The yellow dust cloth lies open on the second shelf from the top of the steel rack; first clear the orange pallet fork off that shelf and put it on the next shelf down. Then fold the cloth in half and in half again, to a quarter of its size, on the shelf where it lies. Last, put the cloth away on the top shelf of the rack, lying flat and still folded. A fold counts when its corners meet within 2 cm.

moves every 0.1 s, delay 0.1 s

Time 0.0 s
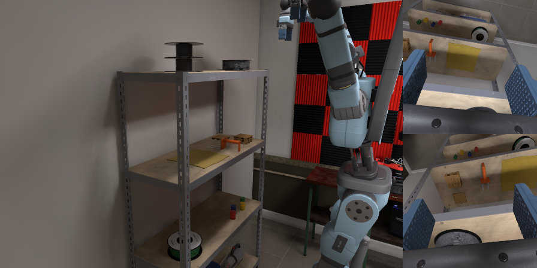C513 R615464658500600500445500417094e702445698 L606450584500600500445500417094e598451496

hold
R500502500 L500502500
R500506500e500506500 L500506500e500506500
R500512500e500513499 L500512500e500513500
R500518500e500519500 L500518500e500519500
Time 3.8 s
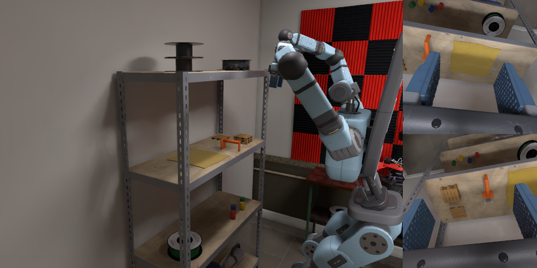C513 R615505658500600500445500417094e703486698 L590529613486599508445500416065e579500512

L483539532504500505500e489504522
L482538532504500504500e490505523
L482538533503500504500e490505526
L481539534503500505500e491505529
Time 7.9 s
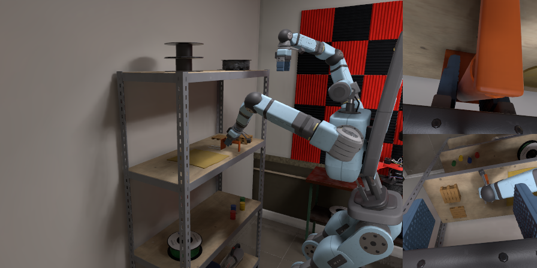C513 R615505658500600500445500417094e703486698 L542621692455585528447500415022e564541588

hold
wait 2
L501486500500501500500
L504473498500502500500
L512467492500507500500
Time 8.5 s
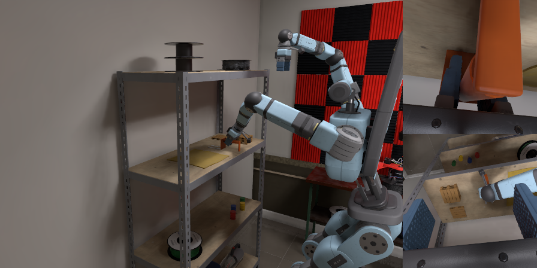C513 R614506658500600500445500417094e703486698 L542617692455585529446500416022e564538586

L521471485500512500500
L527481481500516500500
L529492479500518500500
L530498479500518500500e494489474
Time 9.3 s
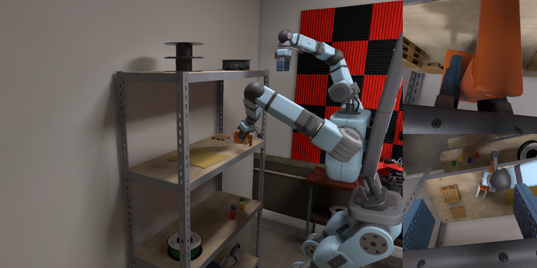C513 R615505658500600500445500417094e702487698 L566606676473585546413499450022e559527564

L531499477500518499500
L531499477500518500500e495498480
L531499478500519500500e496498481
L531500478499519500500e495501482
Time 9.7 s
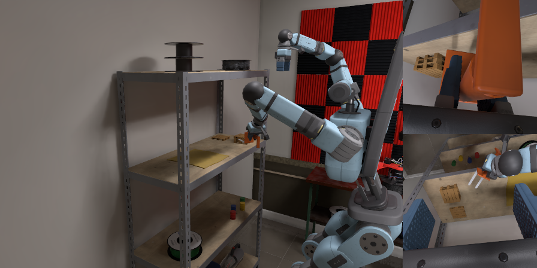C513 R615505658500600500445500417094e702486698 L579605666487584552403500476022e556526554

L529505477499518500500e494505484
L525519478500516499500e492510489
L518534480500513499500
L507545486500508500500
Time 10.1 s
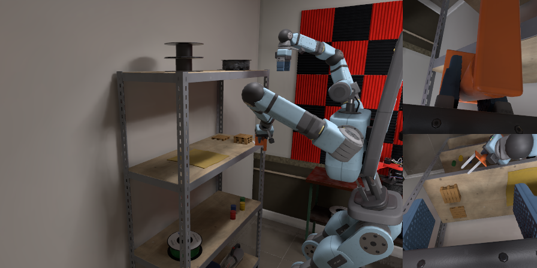C513 R615505658500600500445500417094e703486698 L591611657501585553400500502022e553531549

L499551491
L495553493
L495554494e488536509
L494554494e490539509
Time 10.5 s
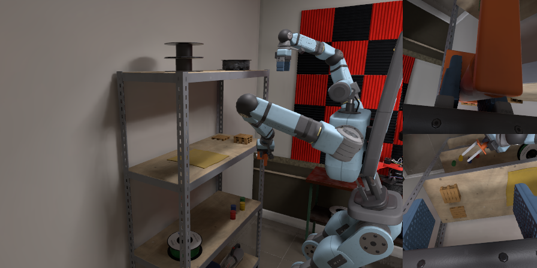C513 R615505658500600500445500417094e703486698 L591633652503585553400500506022e547546553

L494553494500499500500
L491552494500498500500
L487552495500496500500
L483551496500493500500
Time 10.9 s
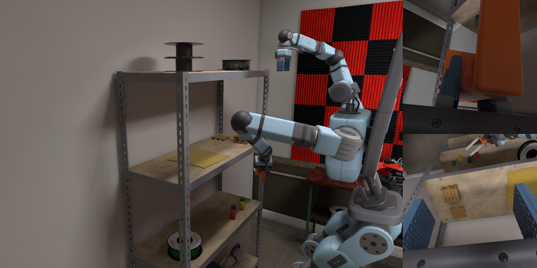C513 R615505658500600500445500417094e703486698 L587657650502585553400500504022e543566554

L478549497500491500500
L473547499500489500500
L469545501500486500500
L466541502500484501500e502536497
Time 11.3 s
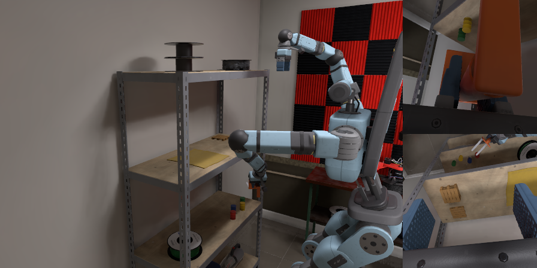C513 R615505658500600500445500417094e703486698 L577679649495585553401500490022e542586551

L463538503500483501500
L461537503500482500500
L461537503500481500500
L461536504501481500500
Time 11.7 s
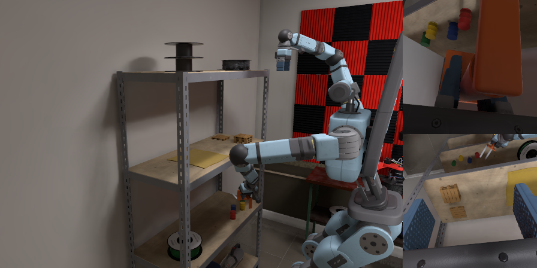C513 R615505658500600500445500417094e703486698 L561697650481585549407500464022e544601551

L461535504501481501500
L461535504500481501500
L461535503500481500500
L461535503500481500500
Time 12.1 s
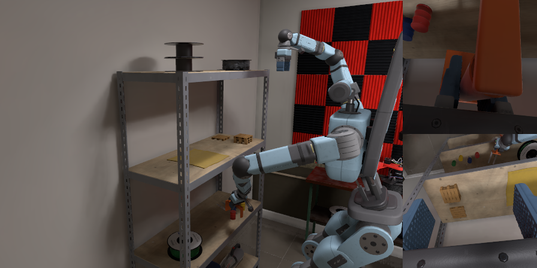C513 R615505658500600500445500417094e702486698 L544713652468585542421500439022e549614555

L462535503500482500500
L466534504500485500500
L471532505501487501500
L477528506501491501500
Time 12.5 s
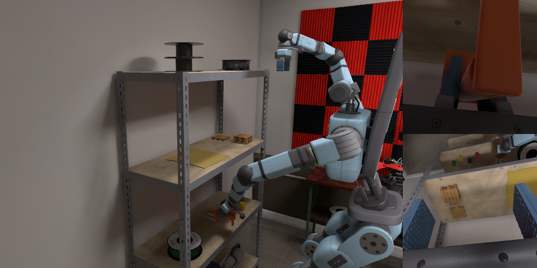C513 R615505658500600500445500417094e702486698 L528729653459585533438500422022e557627564

L483525506500494500500
L487521507
L490519507500498500500
L491516506
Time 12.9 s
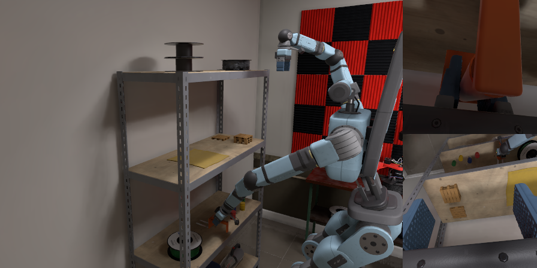C513 R615505658500600500445500417094e702486698 L521741655456585529444500417022e566635573

L493513505
L496507504501500501500
hold
hold
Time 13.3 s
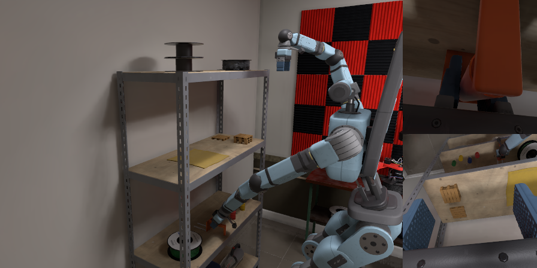C513 R615505658500600500445500417094e702486698 L518745657455585529445500417022e571639577

hold
hold
hold
L500500500500500500500
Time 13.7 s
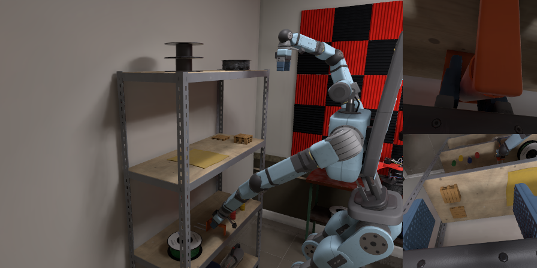C513 R615505658500600500445500417094e702486698 L518745657455585529445500416022e571639577

hold
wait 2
L500500500500500500540
L500500500500500500540
L500500500500500500540
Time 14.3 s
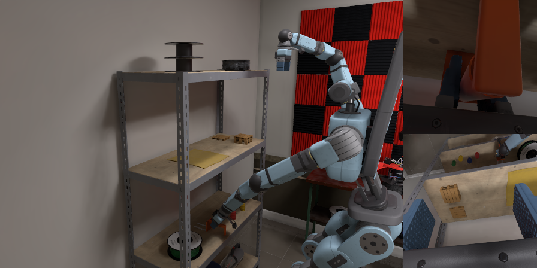C513 R615505658500600500445500417094e702486698 L518745657456585529445500416023e571638577

L500500501500500500531
hold
L500500500
hold
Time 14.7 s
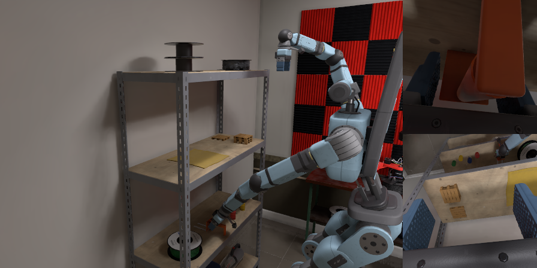C513 R615505658500600500445500417094e702486698 L518745657456585529445500416065e571639577

hold
hold
L506489496
L513476491
L517466486
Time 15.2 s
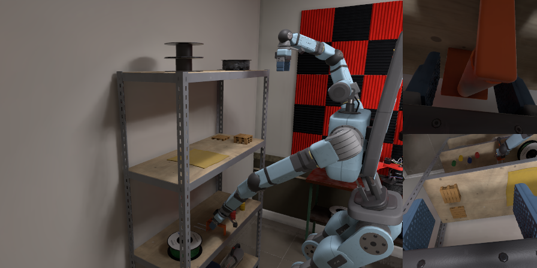C513 R615506659500600500445500417094e702486698 L521740655455585529445500416065e564634571

L521462483500500499500
L522459479499500498500
L522459476499500498500
L522460473499500497500
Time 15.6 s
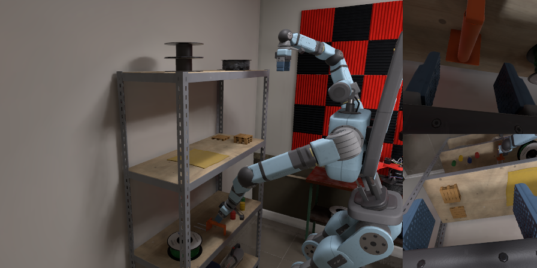C513 R615505658500600500445500417094e702486698 L531723646457586528445500416065e551621555

L523460471498500497500
L523459471498500497500
L522458471498500497500
L519457471497500497500
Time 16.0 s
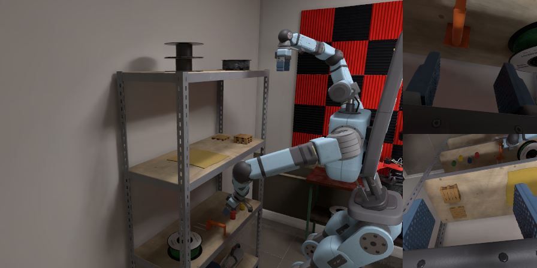C513 R615505658500600500445500417094e702486698 L541705633460588527445500416065e545608539

L516456471497500496500
L513455471497500496500
L509454472497500496500
L504452473497500496500
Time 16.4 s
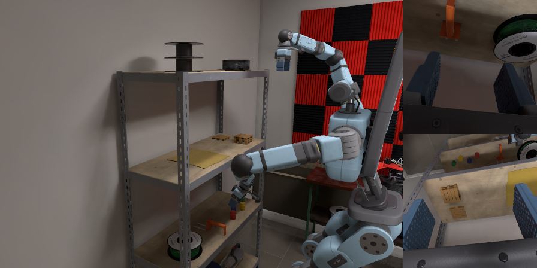C513 R615505658500600500445500417094e702486698 L547685621465591523445500417065e542596524

L500451473497500496500e500466468
L496451475497500495500e502466466
Re500500500 L492451476497500495500e505468467
L489451476497500495500
